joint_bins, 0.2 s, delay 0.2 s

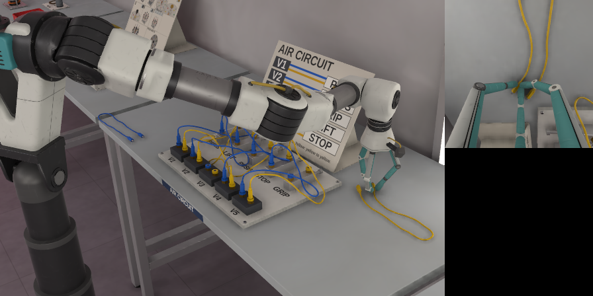R joints 40 58 -43 59 72 -72 -122, 551 -645 8, 13 5 -99, -40 92 0, 4, tips 0 -10 198, 6 6 197, -3 8 197. Torso joints 519. Base. Camera -827 -933 902, 77 42 -48, 44 -90 -7

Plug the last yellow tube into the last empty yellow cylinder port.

128 128 128 128 128 128 128 15 128 126 128 130 129 128 126 129 128 128 128 128 128
